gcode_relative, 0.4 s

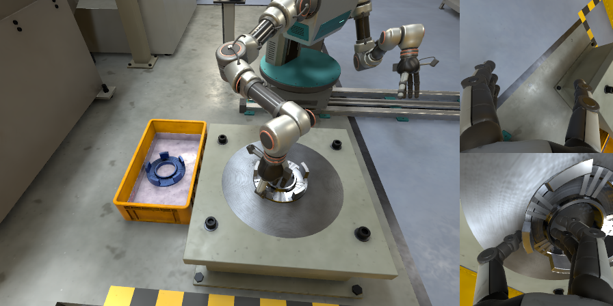R 426 -766 281, 0 2 -100, -8 100 2, 44, tips 0 -30 145, 23 39 147, 0 32 148, -23 41 147. L 534 -27 326, 46 -38 -80, -9 -92 38, 126, tips 0 76 145, 23 -74 147, 0 -74 147, -23 -74 147. Base. Camera 670 -1160 931, -50 46 -74, 69 72 -1

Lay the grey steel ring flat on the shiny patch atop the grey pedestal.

T1 G91 G1 X-1.7 Y1.0 Z44.0 A-3.7 B-2.4 C0.1 S76.3
T1 M100 (thumb) 0.0 -17.6 0.0
T1 M100 (index) 0.0 10.0 -0.6
T1 M100 (middle) 0.0 12.9 -1.1
T1 M100 (ring) 0.0 9.9 -0.5
